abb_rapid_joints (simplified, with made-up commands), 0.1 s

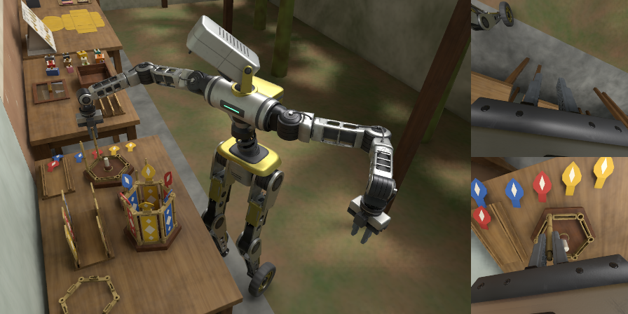R joints 35 81 -45 64 88 -78 -84, 352 -631 176, 0 0 -100, -89 45 0, 11. L joints 81 113 -73 94 94 -98 -33, 218 612 342, 0 0 -100, 26 97 0, 27. Torso joints 475. Base. Camera 1058 740 1233, -62 -46 -63, -63 77 5
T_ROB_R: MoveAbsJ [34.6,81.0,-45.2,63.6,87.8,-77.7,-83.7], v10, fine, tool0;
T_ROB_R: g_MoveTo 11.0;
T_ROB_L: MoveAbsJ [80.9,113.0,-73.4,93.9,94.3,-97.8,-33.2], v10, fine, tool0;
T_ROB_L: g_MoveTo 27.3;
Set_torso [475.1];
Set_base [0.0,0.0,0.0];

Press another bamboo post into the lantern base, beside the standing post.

T_ROB_R: MoveAbsJ [34.2,80.6,-45.3,63.2,87.7,-77.0,-83.9], v40, fine, tool0;
T_ROB_R: g_MoveTo 0.0;
